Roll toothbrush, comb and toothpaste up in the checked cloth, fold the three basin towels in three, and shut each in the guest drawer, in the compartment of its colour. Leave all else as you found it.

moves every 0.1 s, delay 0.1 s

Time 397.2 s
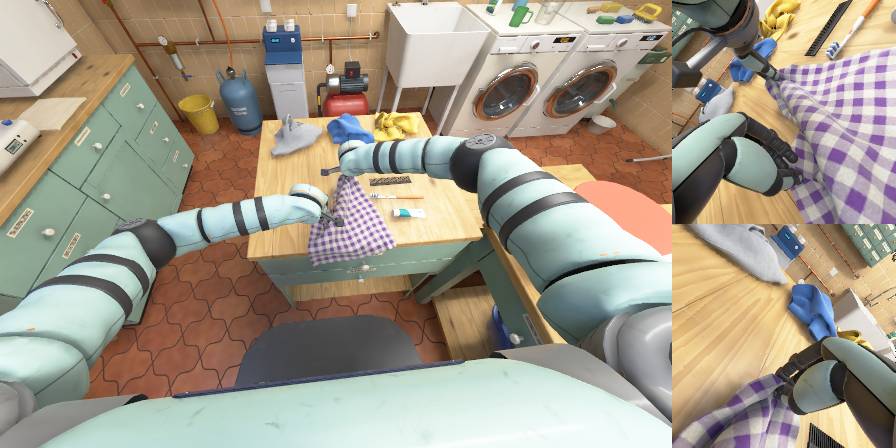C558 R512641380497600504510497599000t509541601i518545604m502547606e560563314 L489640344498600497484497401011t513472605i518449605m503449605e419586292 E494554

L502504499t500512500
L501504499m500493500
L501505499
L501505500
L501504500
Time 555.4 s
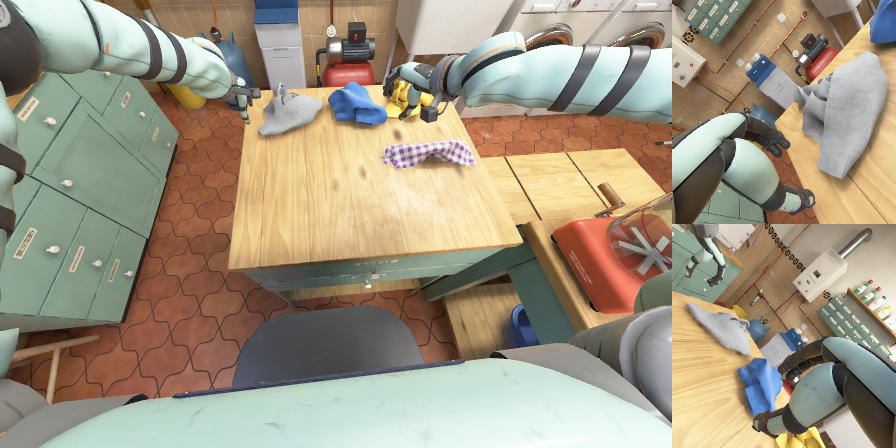C563 R537578359480594529458465584049t513508605i518570606m504571605e613531287 L440601387498600507509507401049t512492605i518429605m504429605e428520299 E494554

hold
R499499499
hold
R499498499
hold
Re498498502 Le496505501
L500497498
R499497499e499503502 Le497503500
Re500505501 L499496498e496502500
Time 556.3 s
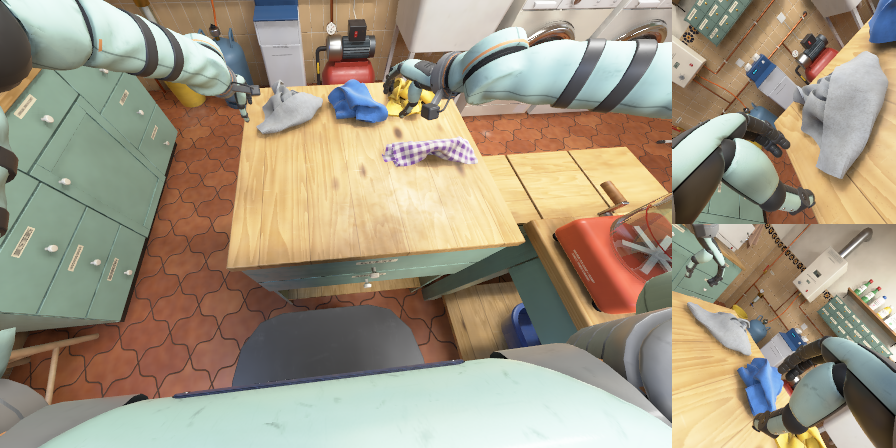C564 R537577358480594529458465584049t513508605i518570606m504571605e613529286 L441599386498600507509507401049t512492605i518429605m504429605e427519298 E494554

R500498498e501508502 Le496505502
Re502510502 Le495504501
Re501509502 Le496505500
Re501510502 Le495506500
Re501515503 Le493508500
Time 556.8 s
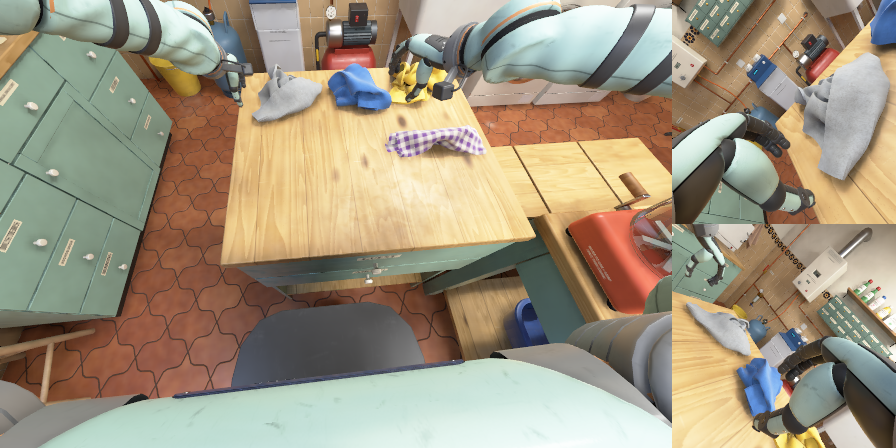C565 R537569354480594529458465584049t513508605i518570606m504571605e614525282 L441591383498600507508508401049t512492605i518429605m504429605e426511294 E494554

Re501516503 Le492508500
R499497499e501514503 L499498498e493509500
Re500512503 Le495509501
R499499498e500512504 L500499498e495510501
Re500508503 L500498499
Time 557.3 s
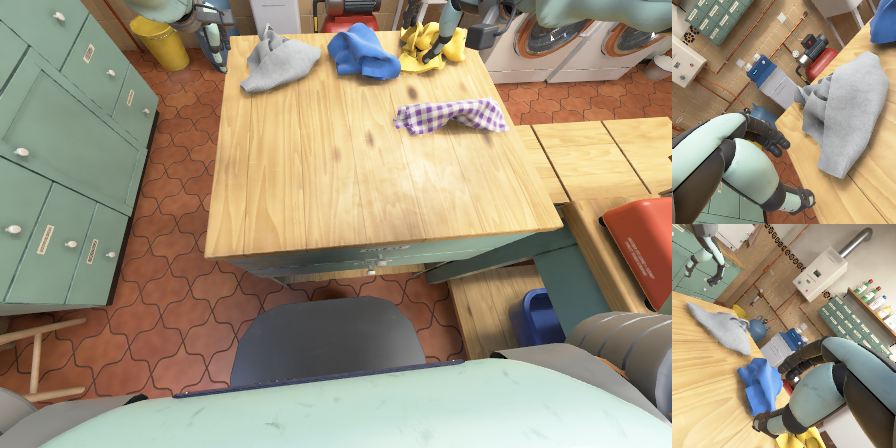C569 R538555347480594529458465584049t513508605i518570606m504571605e616518275 L442577375498600507508508401049t512492605i518429605m504429605e424500286 E494554

R500499499 L500500498
hold
hold
hold
hold
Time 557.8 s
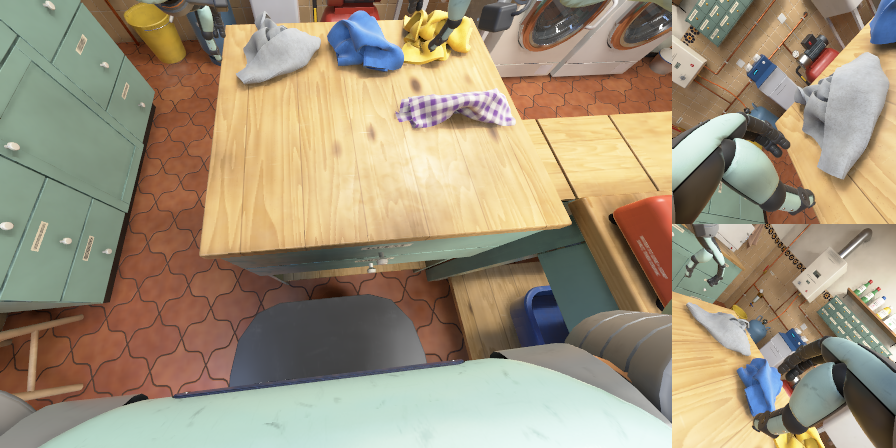C570 R538552345480594529458465584049t513508605i518570606m504571605e616517273 L442574373498600507508508401049t512492605i518429605m504429605e423498284 E494554

L500505502497495499500e500513508
L501509506495489498500e503521513
L501509508494488498500e505524514
L501508508494488498500e505525514
L501508507494487498500e506525513
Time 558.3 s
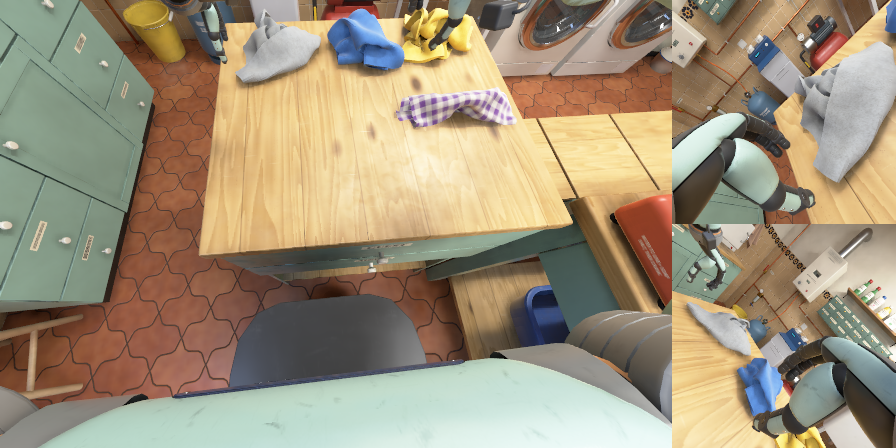C570 R538552345480594529458465584049t513508605i518570606m504571605e616517273 L442577375500600500521500402049t512492605i518429605m504429605e424504288 E494554

L502508505495487498500t500499500i500501500e509526513
L502509505495488498500m500501500e511527513
L501509506494488498500e515529513
L501512505494488498500
L501510506495488498500
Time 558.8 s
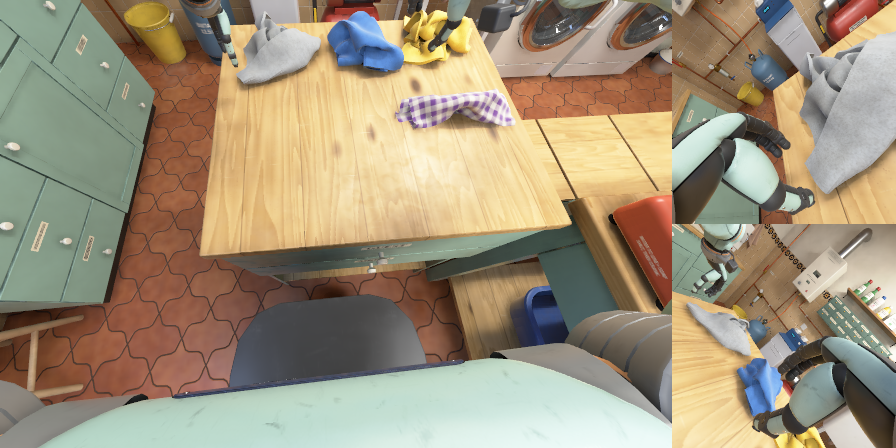C570 R538552345480594529458465584049t513508605i518570606m504571605e616517273 L444583379505599489544488411048t512491605i518430605m504430605e429517294 E494554

L500509504
L499511501500498500500
L499511500
L499512501
L499510500
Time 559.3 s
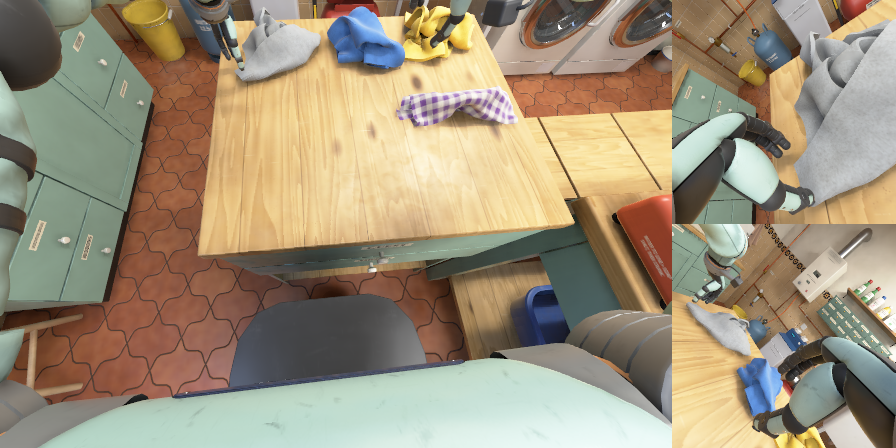C570 R538551344480594529458465584049t513508605i518570606m504571605e616517273 L444589380508598484553482417048t512491605i518430605m504430605e435526297 E494554

L499507498
L499505497
L500504497
hold
hold
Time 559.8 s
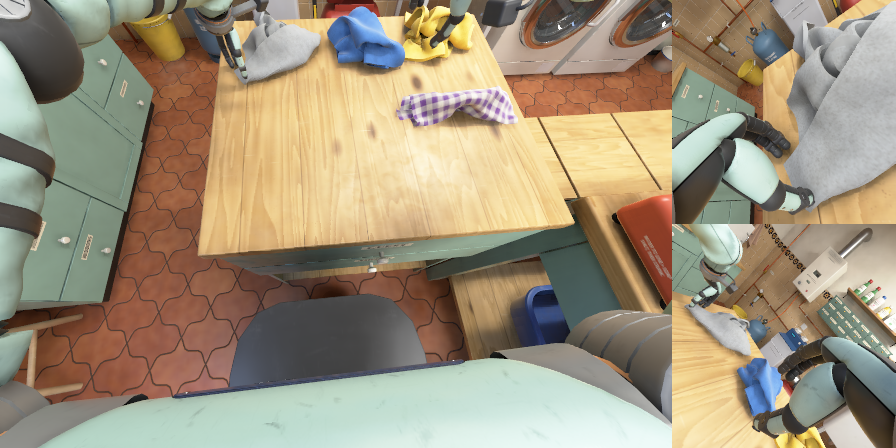C570 R538551345480594529458465584049t513508605i518570606m504571605e616517273 L444593381508598485553483417048t512491605i518430605m504430605e435529297 E494554

hold
hold
hold
L499498497
hold
hold
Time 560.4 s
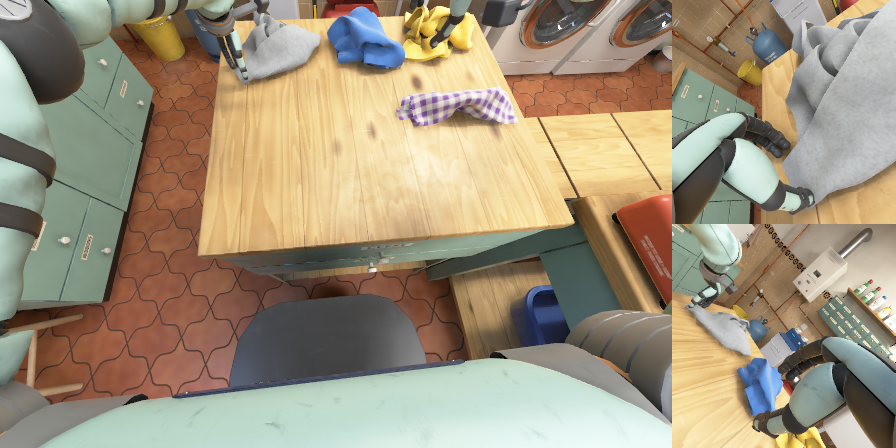C570 R538551345480594529458465584049t513508605i518570606m504571605e616517273 L444594381508598485553483417048t512491605i518430605m504430605e435529297 E494554

Lt500498500i500503500m500503500
L499499497t500496500m500501500
Lt501486498i499509499m500504499
Lt500498500i500501500m500501500
Lt501488498i500508499m500506499
L500498497t502479494i500515497m500510498
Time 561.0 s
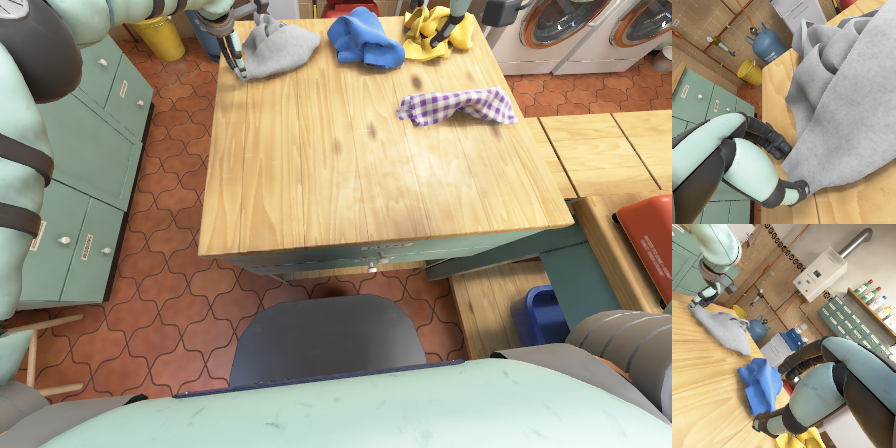C570 R538551345480594529458465584049t513508605i518570606m504571605e616517273 L444594380508598485553483417036t513484604i518436605m504433605e435529297 E494554

Lt503471491i499520495m500512497
L500498497t502475491i499518495m500512498
L500498497t501485495i500512497m500509499
L500498497t501490497i500510498
Lt500494498i500508498m500504500
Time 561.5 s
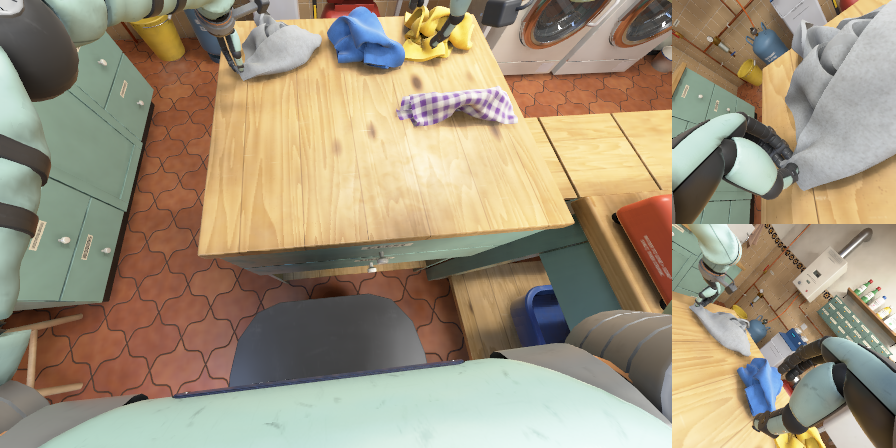C570 R538551345480594529458465584049t513508605i518570606m504571605e616517273 L445593380508598485553483417003t514464600i518449603m504448603e435528297 E494554

Lt500497500i500506499m500503501
Lt499500501i500505500m500502501
Lt499502501i500504500
Lt499499500i500505499m500503499
L500499497t500494498i499508498m500504499
L500500496t500490497i499509497m500505499
Lt501481492i499515494m500508497
Lt502476488i499519491m500510496
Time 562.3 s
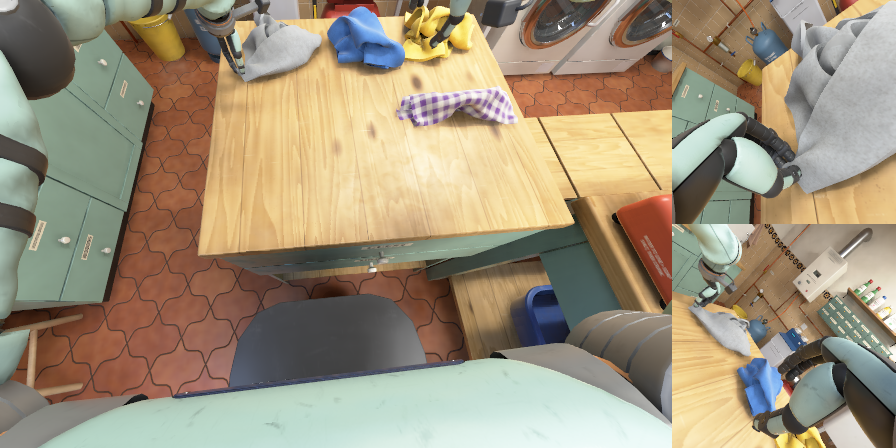C570 R538551345480594529458465584049t513508605i518570606m504571605e616517273 L445593380508598485553483417003t514467602i517451605m503450605e434527297 E494554

Lt503476487
Lt503476487i499520491
Lt502475486m501510495
hold
Li499521490
Lt503475486m502510495
hold
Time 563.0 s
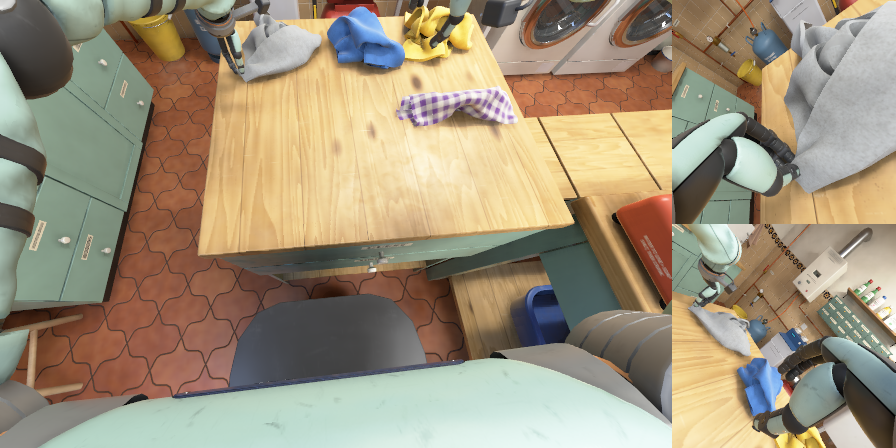C570 R538551345480594529458465584049t513508605i518570606m504571605e616517273 L445593380508598485553483417001t514465602i517452605m502452605e434527297 E494554

hold
hold
L500495497t502475487i498520490
L500491497t501477488i498519491
L500489497t501478490i498518492m500509496
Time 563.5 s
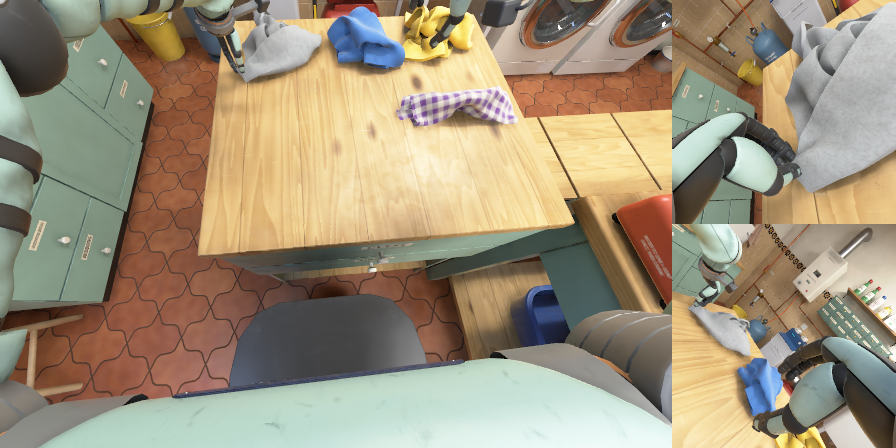C570 R538551345480594529458465584049t513508605i518570606m504571605e616517273 L445592379508598485553483417001t515465602i518451605m504452605e434527297 E494554

L500487496t501479490
L500487495t501480491i500517493
L499488495
L499489496
L499490496
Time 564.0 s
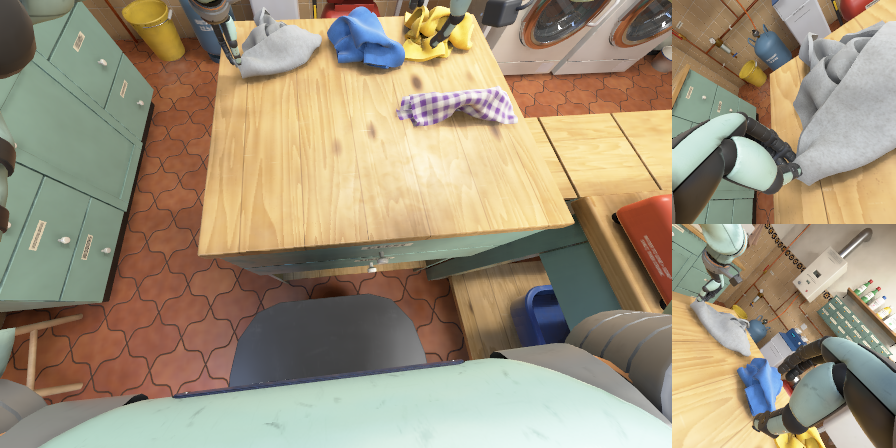C570 R538551345480594529458465584049t513508605i518570606m504571605e616517273 L445586378508599485553483417001t515465603i517451606m505452605e432522296 E494554

L499493497
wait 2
Lt501481491
hold
L499498496
L500494489500503500500m499508496
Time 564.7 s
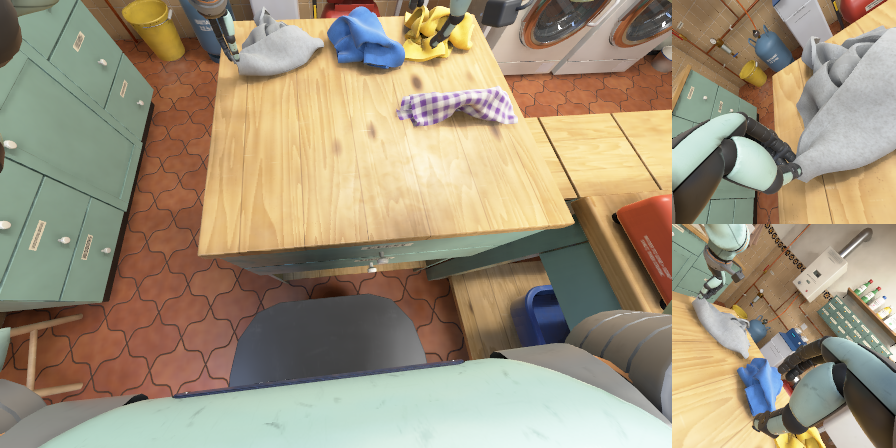C570 R538551345480594529458465584049t513508605i518570606m504571605e616517273 L445585378508598485553483417001t515465603i517451606m505452605e432521295 E494554

L500490482499505499500e489483493
L500489479499506499500
L500488478499506499500
L500488478499506500500
L501488479499506500500
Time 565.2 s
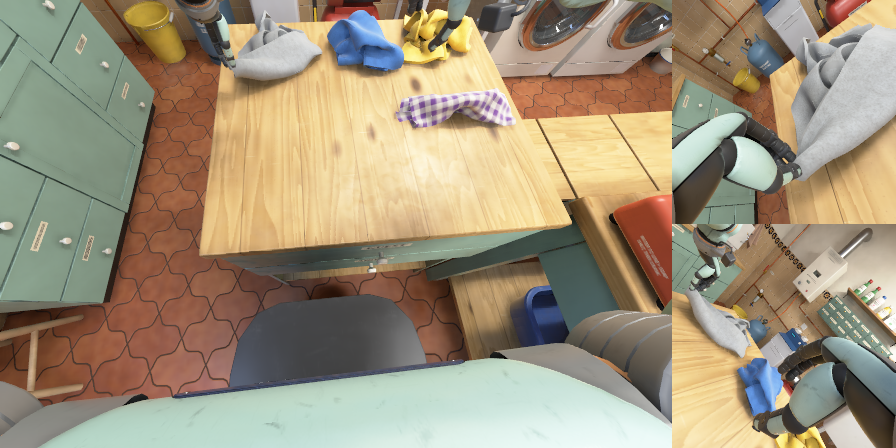C570 R538552345480594529458465584049t513508605i518570606m504571605e616517273 L445581369507598483545482412001t515465603i517452605m503452605e425511292 E494554

L502492476498505499500
L503496473498505499500
L503497472498505499500
L503498472497504499500e492490491
L503499473497504499500
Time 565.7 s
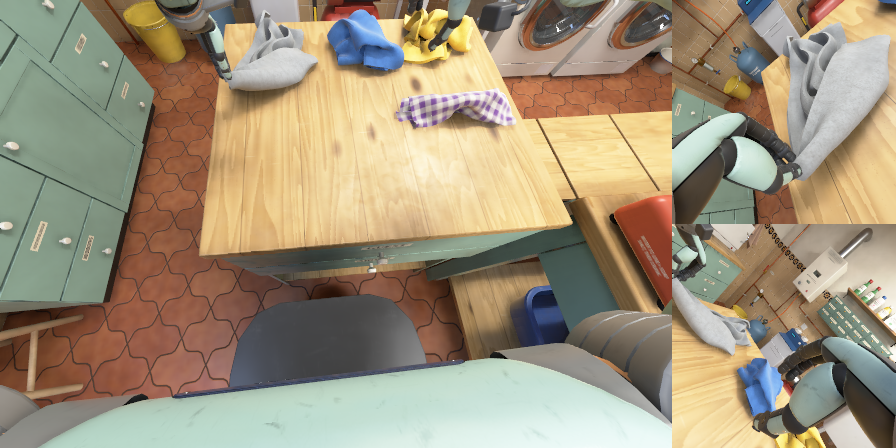C570 R538552345480594529458465584049t513508605i518570606m504571605e616517273 L446578356507598480536479409000t515465603i517452605m503453605e416503285 E494554

L503499474498504499500
L503499473498505499500e488498492
L503498472497505500500e485501492
L503497473497504500500e486501492
L504496474498504499500e490497492
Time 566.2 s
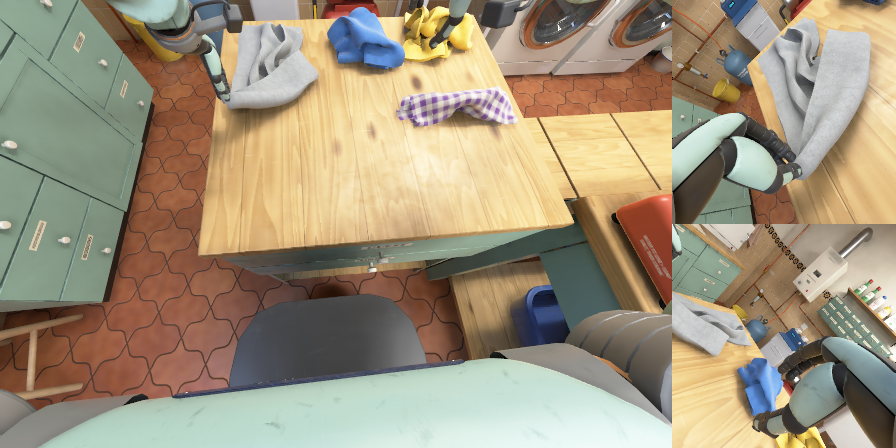C570 R538551345480594529458465584049t513508605i518570606m504571605e616517273 L448578341505597476527476407000t515465603i517452605m503453605e410498278 E494554

L504500475498504499500
L503502477498503500500
L502504478498503500500
L503504478498503499500
L503504478499503499500
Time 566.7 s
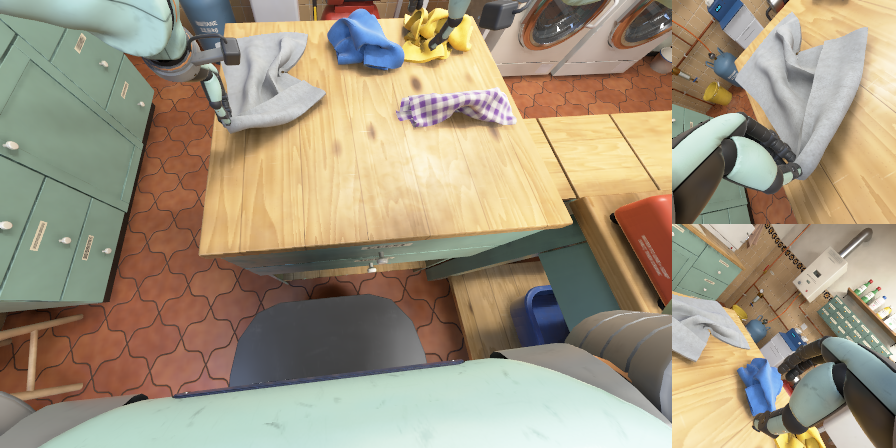C570 R538552345480594529458465584049t513508605i518570606m504571605e616517273 L450580328504596473521473406000t515465603i517452605m503453605e405496274 E494554

L503504478499503500500
L503503478498502500500
L503502480498502500500
L502501488499502500500
hold
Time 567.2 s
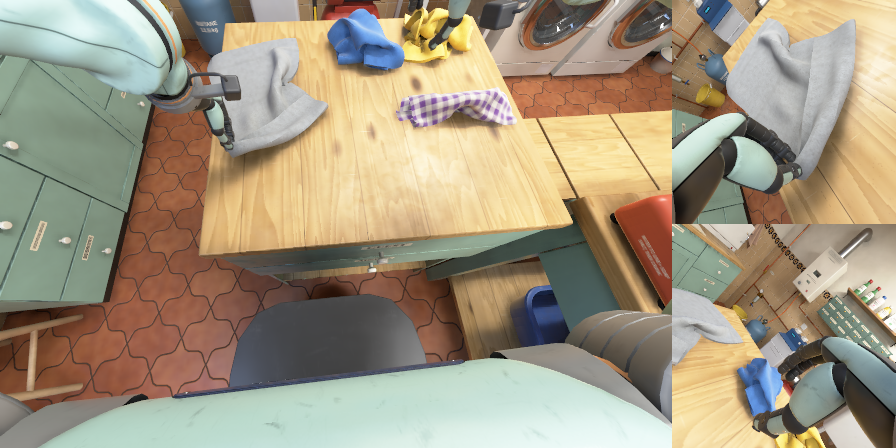C570 R538552345480594529458465584049t513508605i518570606m504571605e616517273 L451582318503596471516471406000t515465603i517452605m503453605e402495272 E494554

hold
hold
hold
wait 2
L500499500
hold
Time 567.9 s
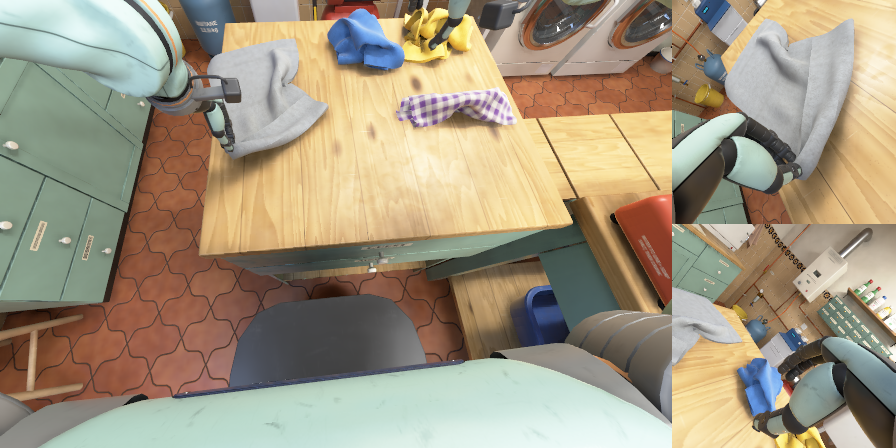C570 R538552345480594529458465584049t513508605i518570606m504571605e616517273 L451582318503596471516471406000t515465603i517452605m503453605e402495271 E494554

hold
L500498499
hold
R493502500499501499500
R480509502496502498500
R472514503495502497500
R470515503494503497500
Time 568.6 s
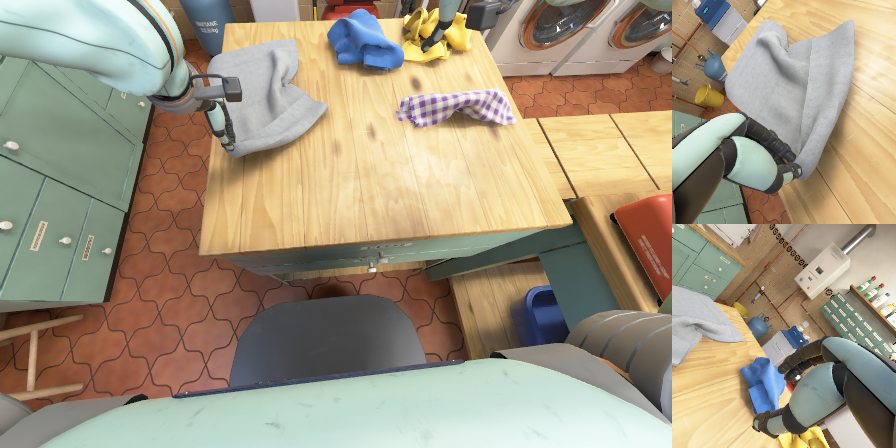C570 R534554346482595527459468585049t513508605i518570606m504571605e613518278 L451582318503596471516471406000t515465603i517452605m503453605e402495272 E494554

R470514502494504497500
R471513500495503497500
R472514499495503498500
R472515501495503498500
R472514503495503497500e467500519
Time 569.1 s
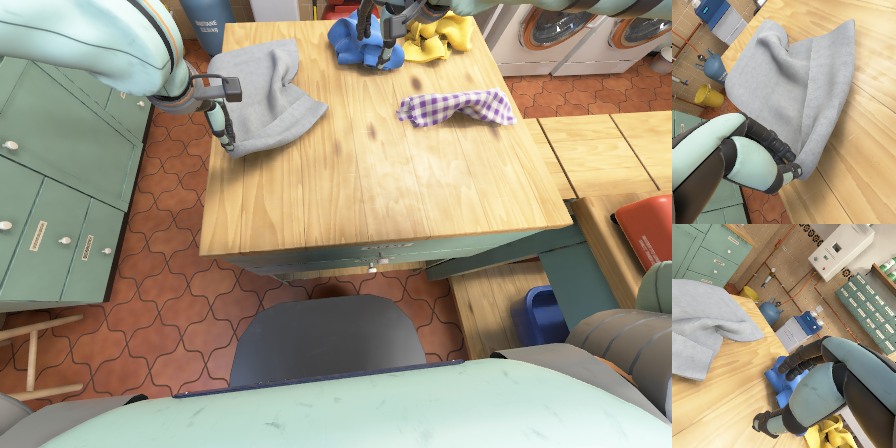C570 R518563347488598516463481591049t513508605i518570606m504571605e599519291 L452582318503596471516471406000t515465603i517452605m503453605e403495272 E494554

R472513502495503497500
R474512502495504497500
R478514503494505498500
R480514503494506498500
R481515504494506498500
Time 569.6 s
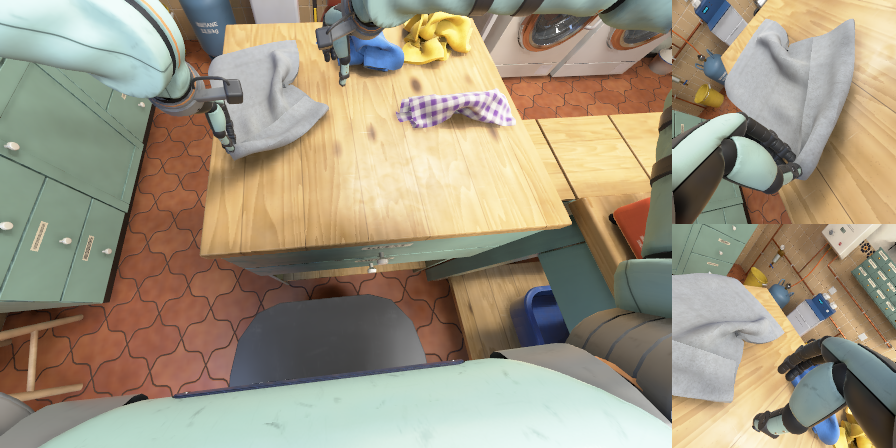C570 R504572349494600505469493595049t513508605i518570606m504571605e582520301 L452583318503596471516470406000t515465603i517452605m503453605e403495272 E494554

R481515504495505498500
R481515503495506498500
R485511502496505498500
R493504501
hold
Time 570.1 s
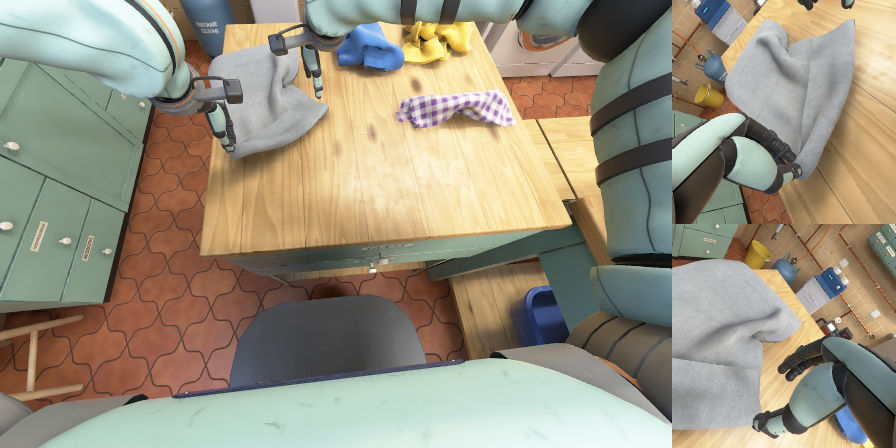C570 R493580352499600494480505598049t513508605i518570606m504571605e566523305 L452583318503596471516470406000t515465603i517452605m503453605e403495272 E494554

hold
hold
hold
R501499499
R502499499
R502498499
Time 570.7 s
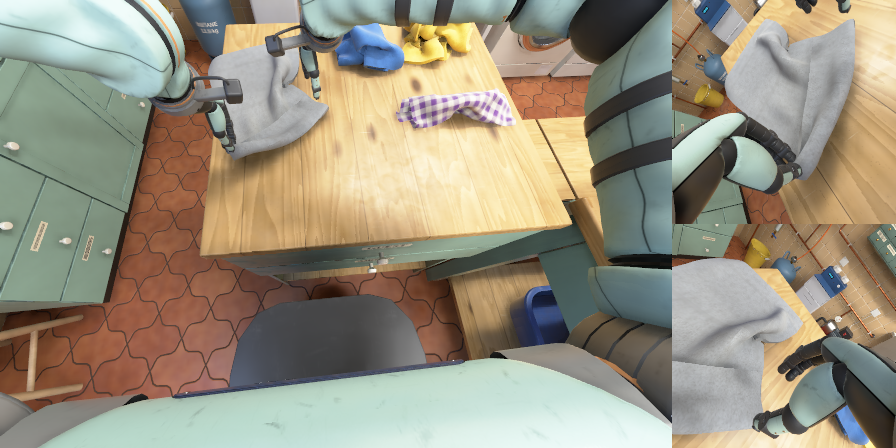C570 R493580352499600495480505598049t513508605i518570606m504571605e566524305 L452583318503596471516470406000t515465603i517452605m503453605e403495272 E494554

hold
hold
hold
R499502501500493500500i500499500m500499500
R497505503500486500500t500505500i500496500m500498500
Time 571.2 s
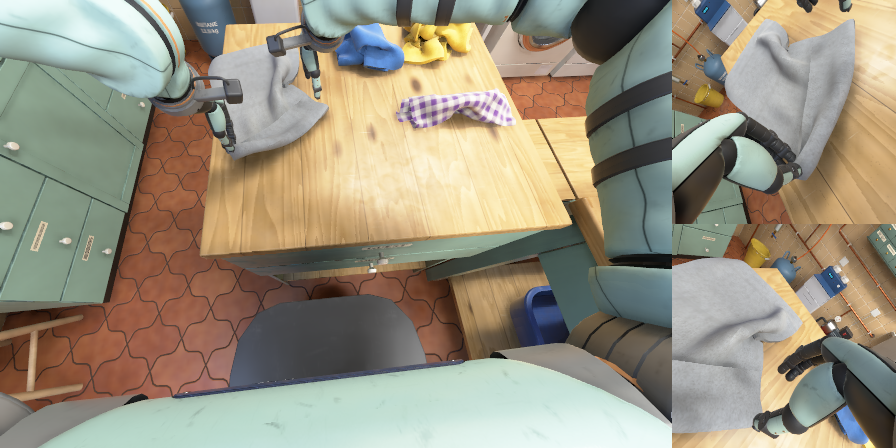C570 R493580352499600495478505597049t513508605i518570606m504571605e566524305 L452583318503596471516470406000t515465603i517452605m503453605e403495272 E494554

R496506503500485501500t500500499i500499500m500499500
R496506503500485501500t500505500i500496500m500497500
R496506502500484500500t500499500i500501500m500499500
R496505501500484500500t500501500i500500499
R496505501500484501500t500499500i500501500
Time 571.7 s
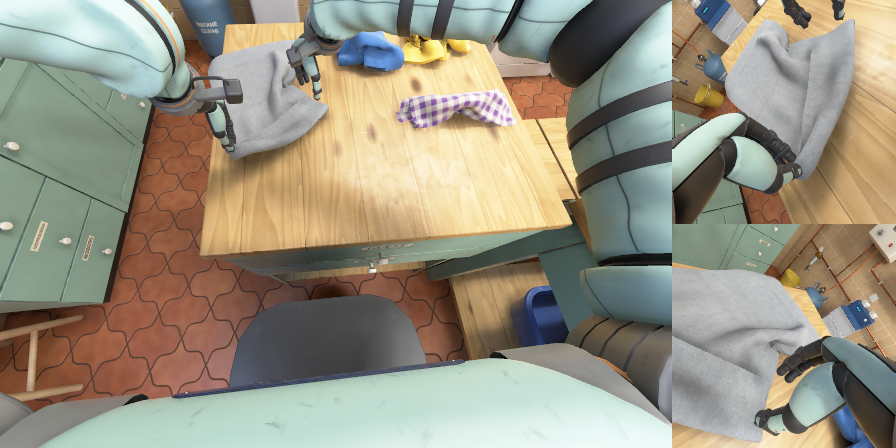C570 R491585355500600494450505587044t513511605i518567606m504568605e567530306 L452583318503596471516470406000t515465603i517452605m503453605e403495272 E494554

R497506501500485501500
R496506502500485500500m500499500
R495506501500485500500
R497507500501491500500
R498507499
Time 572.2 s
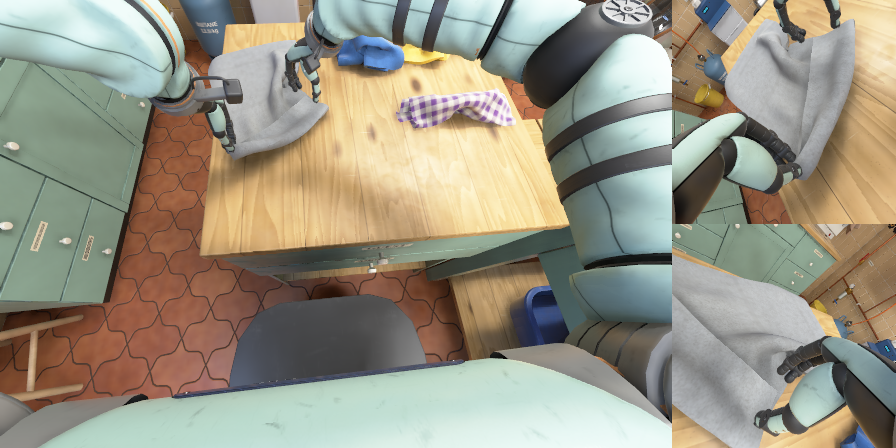C570 R490589357502600494428505569044t513511605i518568606m504568605e566538307 L452583318503596471516470406000t515465603i517452605m503453605e403495272 E494554

R499507499500500500500
R500506500
R501505500
R501503499
R501502498
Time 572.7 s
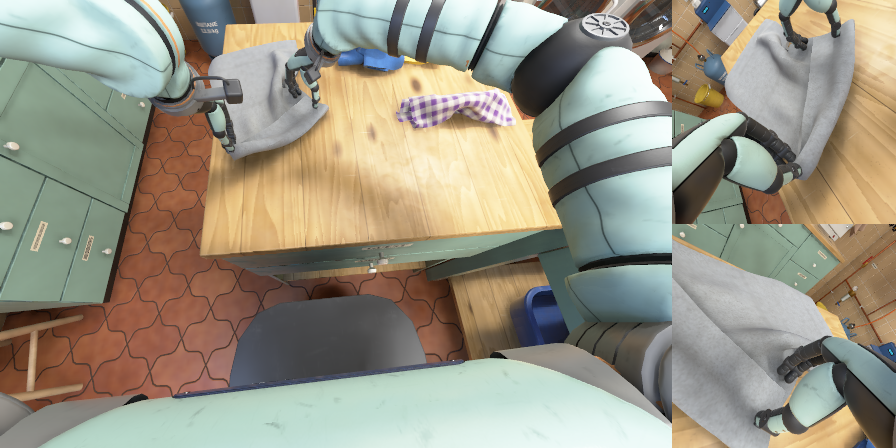C570 R489593357502600494427505569044t513511605i518568606m504567605e565541307 L452583318503596471516470406000t515465603i517452605m503453605e403495272 E494554

R500502499
R500502499
R500501499
hold
Rt500501500
Rm500501500
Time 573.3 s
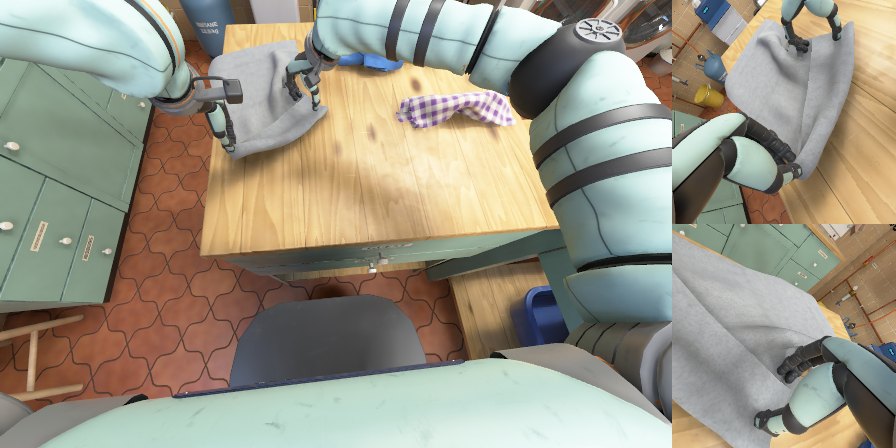C570 R489594357502600494427505569044t513510605i518568606m504567605e565542307 L452583318503596471516470406000t515465603i517452605m503453605e403495272 E494554

hold
Rt500503500i500497500m500498500
R501500498t500506500
Rt501516498i500490499m500494499
R501499498t502525494i500484497m500491498
R501499498t502525493i500483496m500490498
Rt501514496i500489498m500492499
Rt500502500i500497500
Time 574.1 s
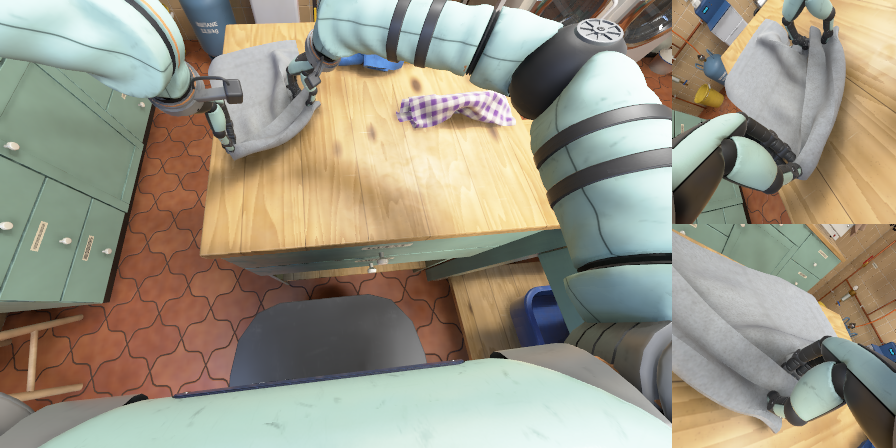C570 R489595357502600494427505569009t514533600i518553603m504557603e565542307 L452583318503596471516470406000t515465603i517452605m503453605e403495272 E494554

Rt499497502m500498501
R501498498t499495502i500501500m500500501
R501498498t499490503i500505501m500503501
Rt499488503i500507502m500505501
Rt499488502i500507501
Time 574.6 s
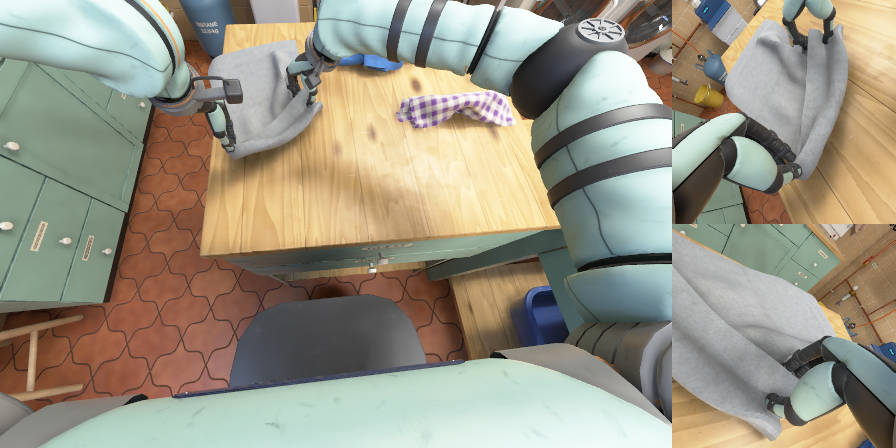C570 R489595357502600494427505569015t513527603i518555604m504556605e566542307 L452583318503596471516471406000t515465603i517452605m503453605e403495272 E494554

Rt500490501
Rt500492501i500502500m500502500
hold
Rt500501500i500498500m500498500
Rt500507499m500498500
Rt501516497i500493498m500496499
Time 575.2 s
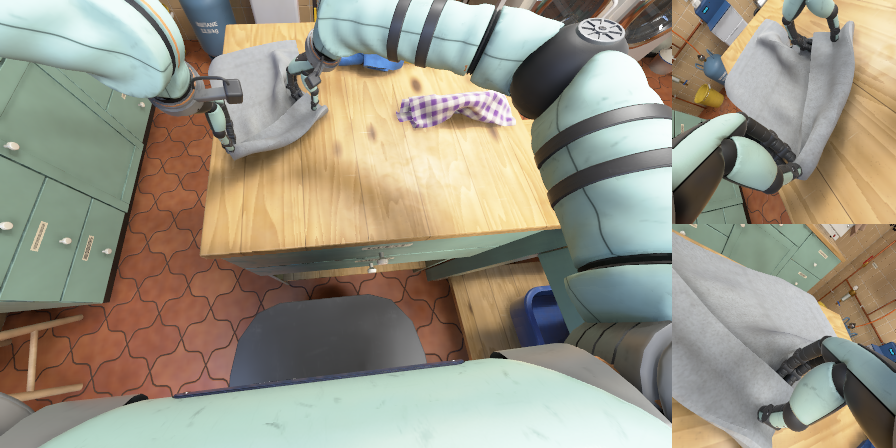C570 R489595357502600494427505569031t513516605i518560605m504560605e566542307 L452583318503596471516470406000t515465603i517452605m503453605e403495272 E494554

Rt502523494i500488497m500494498
Rt503525491i499485495m500492497
Rt503522490i499486495m500492497
Rt502518491i499487495m500492498
Rt503519491i500486495
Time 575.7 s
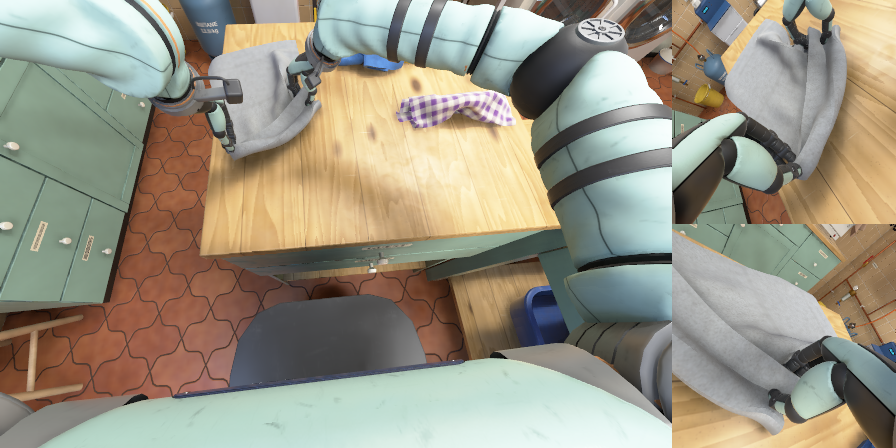C570 R489595357502600494427505569005t514534601i517551603m504552603e566542307 L452583318503596471516470406000t515465603i517452605m503453605e403495272 E494554

Rt503520490i500485495m500493498
Rt503521489i500484494m500492497
R501498499t503522488i499483493m500491497
Rt503523488i499483493
R502499498
Rt504524488i502482493m501492497
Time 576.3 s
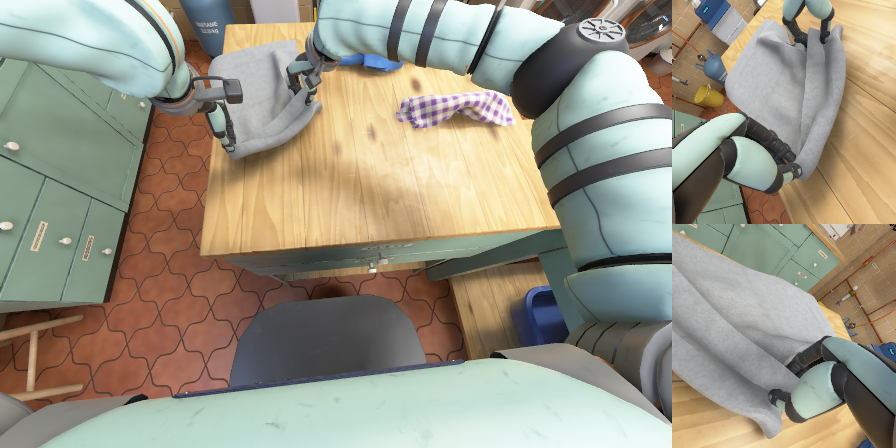C570 R489594357502600494427505569002t512534602i514550604m503549604e566542307 L452583318503596471516470406000t515465603i517452605m503453605e403495272 E494554

R501499499m501491496
Rt505525487i503482492
Ri500481492m500490496
Ri500481491
Rt505526486
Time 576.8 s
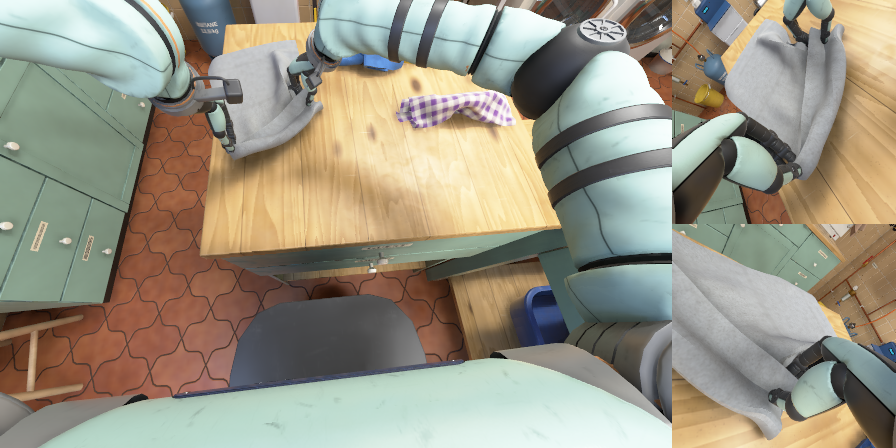C570 R490595357502600494427505569002t512534602i514549604m503549604e566542307 L452583318503596471516471406000t515465603i517452605m503453605e403495272 E494554

Ri499481491m501490495
hold
hold
hold
R501494498t503526487
R502490497t502524488i498483492m500491496
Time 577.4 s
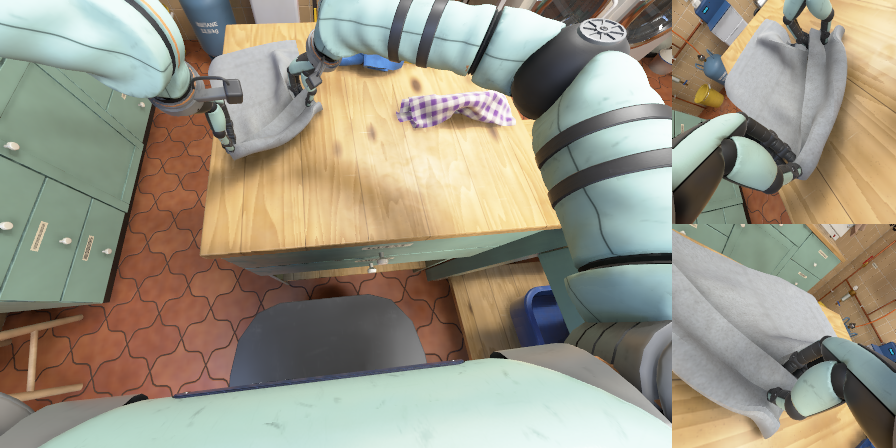C570 R490594356502600494427505569001t514534603i519548604m504548605e566542307 L452583318503596471516470406000t515465603i517452605m503453605e403495272 E494554

R503488497t502523489i498484493e502492501
R503487497t502522489
R503488496t503521489
R503488496t502521489
R502489496t501521490i496485494
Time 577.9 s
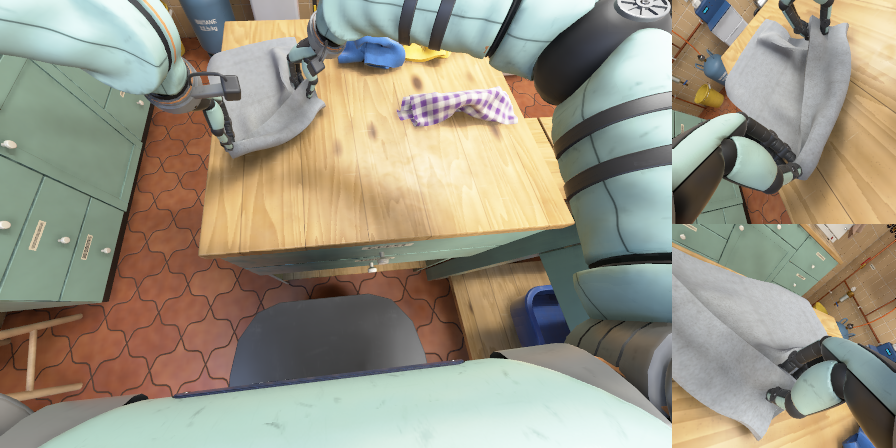C570 R491588355502600494427505569001t515534603i521548605m503548605e568536306 L452582317503596471516471406000t515465603i517452605m503453605e403495271 E494554

R502490496i496486494
R502493497m501492496
hold
hold
R500499499
R501497498 L501496499
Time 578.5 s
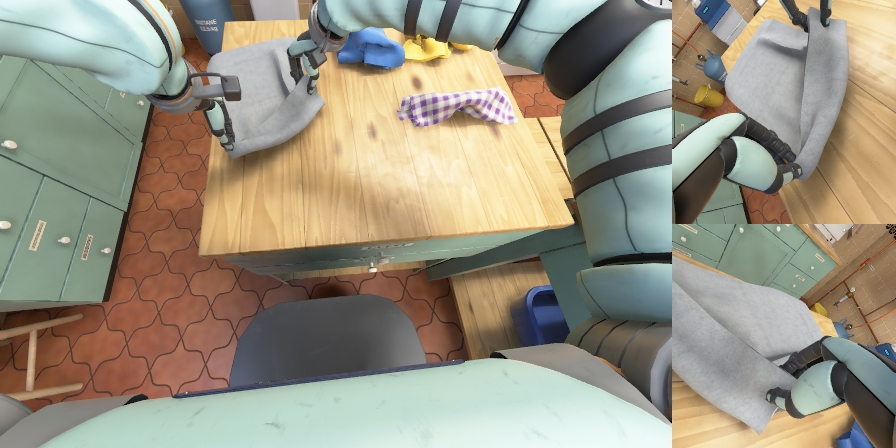C570 R492585354502600494427505569001t514534603i519548605m504548605e569534306 L452582317503596471516470406000t515465603i517452605m503453605e403495271 E494554

R506486496500504500500 L503486500502500500500
R511473493500509500500 L505475502503499500500
R514468491500510500500 L506470503503498501500
R515468491500510500500 L507471504504499501500e508487495
R514468492500511500500 L507472504504499501500e506490495
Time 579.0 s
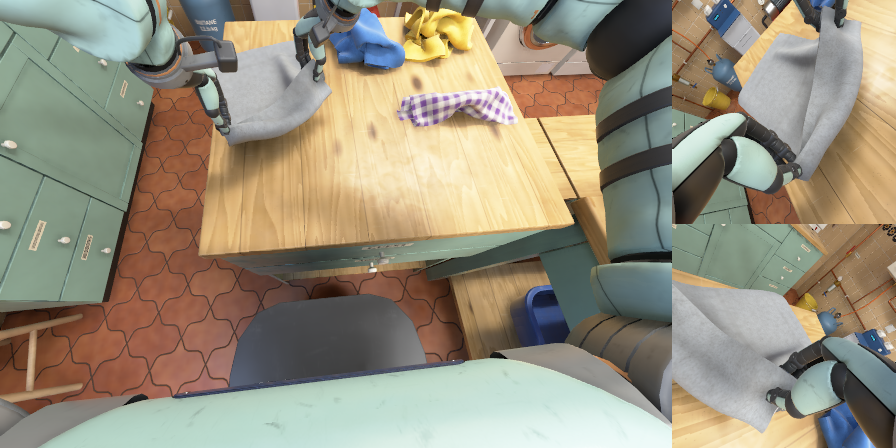C570 R496574351501600494436505577001t514534603i519548605m504548605e574528304 L454572319503597475518475405000t515465603i517452605m503453605e403491268 E494554

R513467493500511500500t502521490 L505471504503499501500e500497497
R513468493499510500500 L504471505503499501500e499498497
R514468492499510500500 L504471504504498501500
R514469491500510500500 L504472503504498501500
R514467490500510499500 L505471502503499501500e501496497
